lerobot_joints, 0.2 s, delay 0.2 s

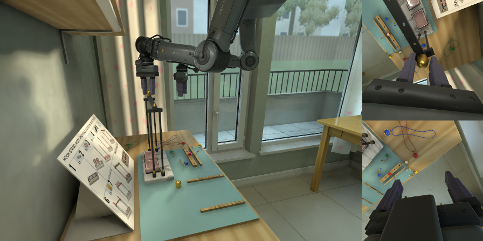R joints -14 2 -9 115 -3 -101 12, 343 -189 306, 0 0 -100, 0 -100 0, 94. L joints 13 -3 -32 92 18 -105 -84, 453 41 345, 0 0 -100, 99 -15 0, 31. Torso joints 770. Base. Camera 87 859 472, 24 -93 -30, -97 -24 -2
{"right_j1.pos": -14.0, "right_j2.pos": 1.7, "right_j3.pos": -9.3, "right_j4.pos": 115.1, "right_j5.pos": -3.0, "right_j6.pos": -101.0, "right_j7.pos": 12.3, "right_grip.pos": 100, "left_j1.pos": 13.1, "left_j2.pos": -2.9, "left_j3.pos": -32.0, "left_j4.pos": 92.2, "left_j5.pos": 17.5, "left_j6.pos": -105.4, "left_j7.pos": -83.7, "left_grip.pos": 33, "t1.pos": 770.4, "forward.pos": 0.0, "left.pos": 0.0, "turn_left.pos": 0.0}

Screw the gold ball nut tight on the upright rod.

{"right_j1.pos": -14.0, "right_j2.pos": 1.7, "right_j3.pos": -9.3, "right_j4.pos": 115.2, "right_j5.pos": -3.0, "right_j6.pos": -101.0, "right_j7.pos": 12.3, "right_grip.pos": 100, "left_j1.pos": 15.7, "left_j2.pos": -0.8, "left_j3.pos": -38.0, "left_j4.pos": 91.0, "left_j5.pos": 33.4, "left_j6.pos": -106.4, "left_j7.pos": -54.3, "left_grip.pos": 14, "t1.pos": 770.1, "forward.pos": -0.1, "left.pos": 0.1, "turn_left.pos": 0.0}
